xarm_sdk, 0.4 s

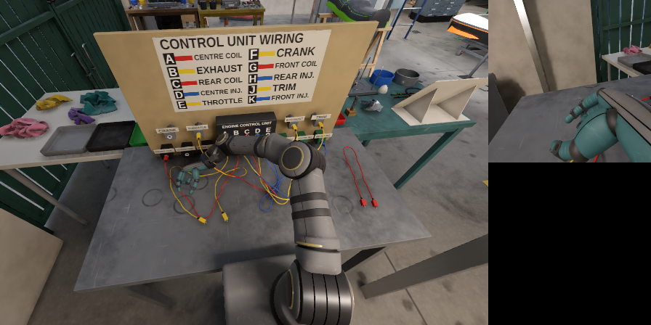R 425 297 120, -75 32 -57, 39 92 -1, 18, tips 12 18 104, 13 61 105, 5 37 62. Base. Head -8 49. Camera 17 148 706, 65 -9 -75, -14 -99 0
arm.set_servo_cartesian([424.7, 296.9, 119.9, -179.3, -55.0, 156.2])
arm.set_gripper_position(193)
arm.move_thumb(12.4, 18.1, 104.1)
arm.move_index(13.0, 61.4, 105.5)
arm.move_middle(5.3, 36.7, 61.9)
base.move(0.0, 0.0, 0.0)
head.move(-8.1, 49.0)

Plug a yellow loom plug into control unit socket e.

arm.set_servo_cartesian([424.9, 296.4, 119.9, -179.2, -55.0, 156.2])
arm.set_gripper_position(195)
arm.move_thumb(11.9, 18.1, 104.1)
arm.move_index(12.9, 61.3, 105.5)
arm.move_middle(5.2, 36.7, 62.5)
base.move(-0.9, -103.8, 0.0)
